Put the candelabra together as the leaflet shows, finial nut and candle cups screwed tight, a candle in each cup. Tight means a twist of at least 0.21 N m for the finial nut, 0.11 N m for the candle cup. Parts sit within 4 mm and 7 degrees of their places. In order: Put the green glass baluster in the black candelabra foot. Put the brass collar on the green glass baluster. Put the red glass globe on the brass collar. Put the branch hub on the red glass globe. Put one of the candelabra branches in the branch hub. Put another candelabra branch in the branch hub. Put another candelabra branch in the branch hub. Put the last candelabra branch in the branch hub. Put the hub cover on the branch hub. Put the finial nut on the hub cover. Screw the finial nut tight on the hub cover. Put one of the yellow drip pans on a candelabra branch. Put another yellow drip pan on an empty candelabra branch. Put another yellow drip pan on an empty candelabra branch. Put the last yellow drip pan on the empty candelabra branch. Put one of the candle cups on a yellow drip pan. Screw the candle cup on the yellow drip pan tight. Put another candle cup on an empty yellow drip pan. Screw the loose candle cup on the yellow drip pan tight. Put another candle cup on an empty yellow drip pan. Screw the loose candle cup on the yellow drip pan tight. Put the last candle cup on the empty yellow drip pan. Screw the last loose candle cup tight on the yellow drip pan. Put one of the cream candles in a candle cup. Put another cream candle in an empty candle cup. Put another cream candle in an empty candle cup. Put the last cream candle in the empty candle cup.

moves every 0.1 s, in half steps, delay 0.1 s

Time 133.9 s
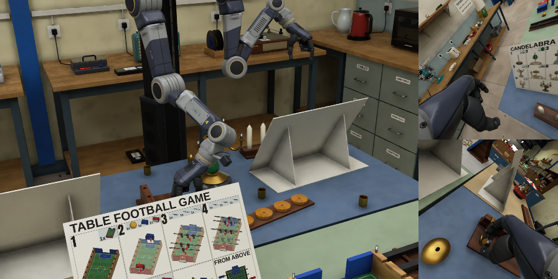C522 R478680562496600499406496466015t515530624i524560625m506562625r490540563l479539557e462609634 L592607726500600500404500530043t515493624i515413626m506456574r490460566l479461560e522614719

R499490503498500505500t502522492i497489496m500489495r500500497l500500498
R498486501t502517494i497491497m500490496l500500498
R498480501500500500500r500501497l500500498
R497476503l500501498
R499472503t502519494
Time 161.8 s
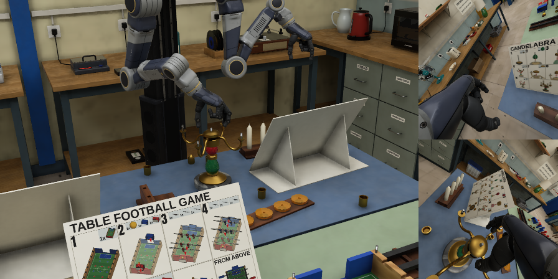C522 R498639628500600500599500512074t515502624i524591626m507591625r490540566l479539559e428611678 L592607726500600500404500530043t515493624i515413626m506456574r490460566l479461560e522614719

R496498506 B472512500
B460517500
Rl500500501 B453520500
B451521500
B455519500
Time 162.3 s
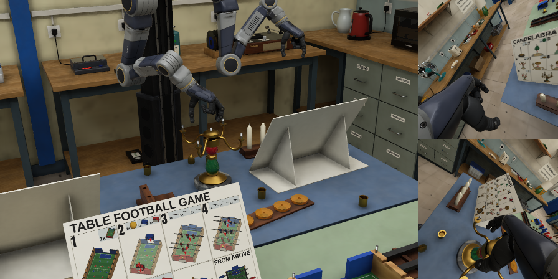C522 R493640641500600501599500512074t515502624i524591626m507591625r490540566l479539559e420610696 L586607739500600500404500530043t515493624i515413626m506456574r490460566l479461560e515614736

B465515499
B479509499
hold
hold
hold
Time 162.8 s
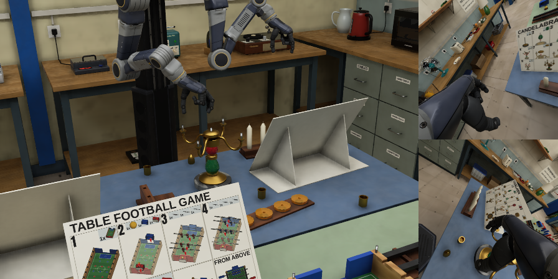C522 R485639662500600499599500512074t515502624i524591626m507591625r490540566l479539560e415611711 L578607760501600499405501530043t515493624i515413626m506456574r490460566l479461560e509614751

hold
hold
hold
hold
hold
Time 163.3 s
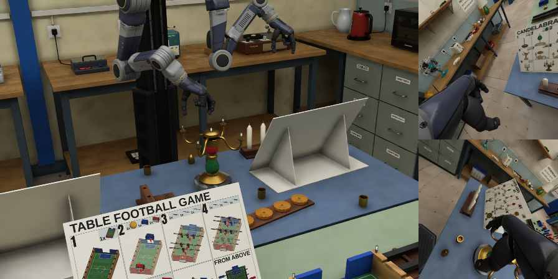C522 R485639660500600500599500512074t515502624i524591626m507591625r490540566l479539560e414611711 L579607758500600500405500530043t515493624i515413626m506456574r490460566l479461560e509614751

hold
hold
R488508518500490500500
R476520537500480500500
R469546548500476500500
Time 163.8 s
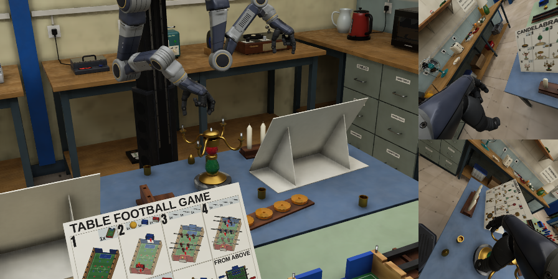C522 R485640661500600500599500513074t515502624i524591626m507591625r490540566l479539560e414610712 L579607758500600500405500530043t515493624i515413626m506456574r490460566l479461560e509614751

R471572548500476500500
R478588537500480500500
R483594524499486498500
R487592516499490498500
R492586512500494500500
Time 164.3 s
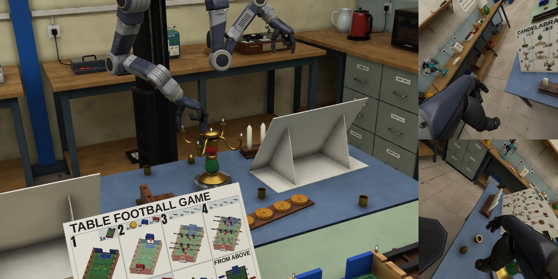C522 R478660672500600500594500533074t515502624i524591626m507591625r490540566l479539560e406606718 L579607759500600500405500530043t515493624i515413626m506456574r490460566l479461560e509614751

R494574507500496500500
R495562504
R495546504498498501500
R497534503
R498518501
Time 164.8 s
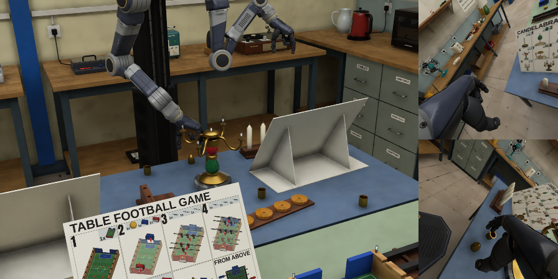C522 R477679674500600500593500537074t515502624i524591626m507591625r490540566l479539560e407607717 L579607759500600500405500530043t515493624i515413626m506456574r490460566l479461560e509614751

hold
hold
hold
R498522501t500504500i500497500m500496500
R500542500t500512500i500489500m500488500
R500548500t500512500i500489500m500488500
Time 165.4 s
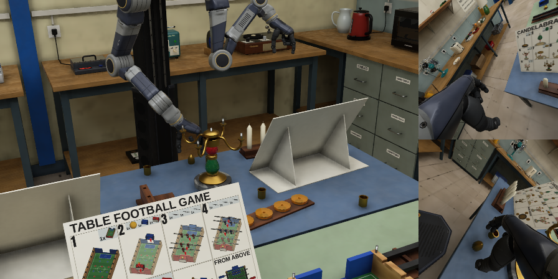C522 R477684674499600500593501537073t515503624i524591626m507591625r490540566l479539560e408607716 L579607759500600500405500530043t515493624i515413626m506456574r490460566l479461560e509614751

R499542498501500497500t500506500i500494500m500494500
R499536498t500505500i499498500m500498500r500500499l500501499
R499526498t500501500i500497500m500497500r500499500
R498514501t500503500i500496500r500499500
Rt500506499i500496499m500496499r500500499
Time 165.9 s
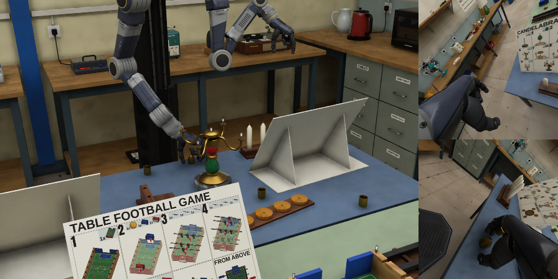C522 R477695673500600501593500537050t515515624i524580626m506579626r490540566l478539559e411609713 L579607758500600500405500530043t515493624i515413626m506456574r490460566l479461560e509614751

Rt500502500i500499500m500499500r500501500l501500501
hold
Rt500502500i500496500m500496500
R498498501t500511500i500488500m500488500
R499496503t500511500i500488500m500488500
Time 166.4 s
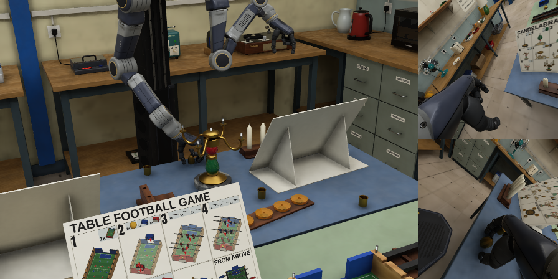C522 R477695673500600500593500537040t515519624i524574625m506574625r490541566l479539560e411610713 L579607759500600500405500530043t515493624i515413626m506456574r490460566l479461560e509614751

Rt500511500i500488500m500488500
Rt500509500i500494500m500494500
Rt500502499i499498499m500498499
Rt501510497i499496498m499495497r500500498l500500498
Rt502517494i498492497m499492496r500500497
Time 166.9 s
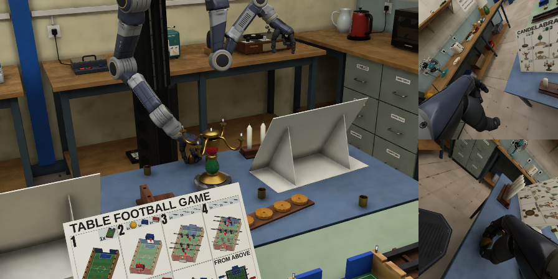C522 R477694674500600500593500537023t515526625i524564626m507564626r490541566l479539560e411609713 L579607759500600500405500530043t515493624i515413626m506456574r490460566l479461560e509614751

Rt502520494i499490497m499491496l500500497
Rt502520494i498489497m500490496r500500497
R498496501t501519494r500500497l501500498
R498478501r500500497l501501498
R498458501498500501500r500500497l501501498
